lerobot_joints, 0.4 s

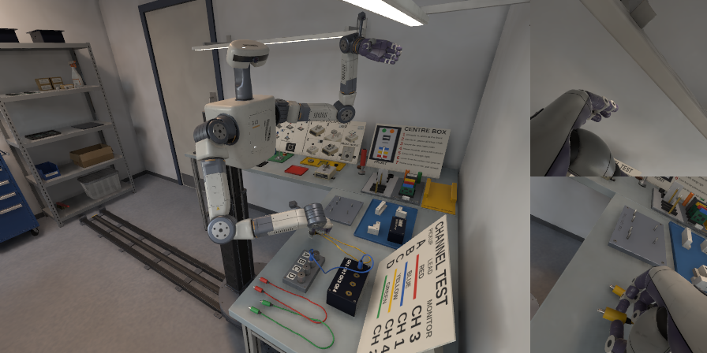R joints 22 23 -40 97 -112 79 137, 403 -36 31, -23 5 -97, 7 100 3, 1, tips 18 34 106, 19 57 108, 6 43 65, -10 41 58, -21 40 53. L joints 78 46 -6 107 77 -90 105, 509 245 722, 34 -93 -14, -92 -36 16, 96, tips 15 12 123, 21 -106 124, 4 -106 125, -13 -107 122, -28 -104 102. Torso joints 823. Base. Camera 763 -825 722, -55 72 -43, 81 58 -6
{"right_j1.pos": 21.8, "right_j2.pos": 23.3, "right_j3.pos": -40.2, "right_j4.pos": 96.6, "right_j5.pos": -112.0, "right_j6.pos": 78.9, "right_j7.pos": 137.4, "right_grip.pos": 1, "right_thumb_x.pos": 17.6, "right_thumb_y.pos": 34.0, "right_thumb_z.pos": 106.3, "right_index_x.pos": 18.6, "right_index_y.pos": 57.0, "right_index_z.pos": 107.6, "right_middle_x.pos": 6.0, "right_middle_y.pos": 43.4, "right_middle_z.pos": 65.0, "right_ring_x.pos": -9.6, "right_ring_y.pos": 40.7, "right_ring_z.pos": 57.7, "right_little_x.pos": -21.4, "right_little_y.pos": 40.1, "right_little_z.pos": 52.7, "left_j1.pos": 77.9, "left_j2.pos": 45.6, "left_j3.pos": -6.0, "left_j4.pos": 107.3, "left_j5.pos": 76.8, "left_j6.pos": -89.8, "left_j7.pos": 104.6, "left_grip.pos": 100, "left_thumb_x.pos": 15.0, "left_thumb_y.pos": 12.0, "left_thumb_z.pos": 123.1, "left_index_x.pos": 21.1, "left_index_y.pos": -105.6, "left_index_z.pos": 124.2, "left_middle_x.pos": 4.0, "left_middle_y.pos": -106.2, "left_middle_z.pos": 125.3, "left_ring_x.pos": -12.6, "left_ring_y.pos": -106.9, "left_ring_z.pos": 121.5, "left_little_x.pos": -28.1, "left_little_y.pos": -104.4, "left_little_z.pos": 102.2, "t1.pos": 823.0, "forward.pos": 0.0, "left.pos": 0.0, "turn_left.pos": 0.0}

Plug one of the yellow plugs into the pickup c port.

{"right_j1.pos": 20.1, "right_j2.pos": 32.5, "right_j3.pos": -33.6, "right_j4.pos": 114.6, "right_j5.pos": -108.8, "right_j6.pos": 75.1, "right_j7.pos": 128.0, "right_grip.pos": 0, "right_thumb_x.pos": 18.9, "right_thumb_y.pos": 44.0, "right_thumb_z.pos": 101.2, "right_index_x.pos": 20.4, "right_index_y.pos": 47.8, "right_index_z.pos": 102.8, "right_middle_x.pos": 6.0, "right_middle_y.pos": 44.4, "right_middle_z.pos": 63.4, "right_ring_x.pos": -9.7, "right_ring_y.pos": 41.5, "right_ring_z.pos": 56.5, "right_little_x.pos": -21.5, "right_little_y.pos": 41.5, "right_little_z.pos": 51.0, "left_j1.pos": 77.9, "left_j2.pos": 45.6, "left_j3.pos": -6.0, "left_j4.pos": 107.3, "left_j5.pos": 76.8, "left_j6.pos": -89.8, "left_j7.pos": 104.5, "left_grip.pos": 100, "left_thumb_x.pos": 15.0, "left_thumb_y.pos": 12.0, "left_thumb_z.pos": 123.1, "left_index_x.pos": 21.1, "left_index_y.pos": -105.6, "left_index_z.pos": 124.2, "left_middle_x.pos": 4.0, "left_middle_y.pos": -106.2, "left_middle_z.pos": 125.3, "left_ring_x.pos": -12.6, "left_ring_y.pos": -106.9, "left_ring_z.pos": 121.5, "left_little_x.pos": -28.2, "left_little_y.pos": -104.4, "left_little_z.pos": 102.2, "t1.pos": 823.0, "forward.pos": -0.1, "left.pos": 0.0, "turn_left.pos": 0.0}
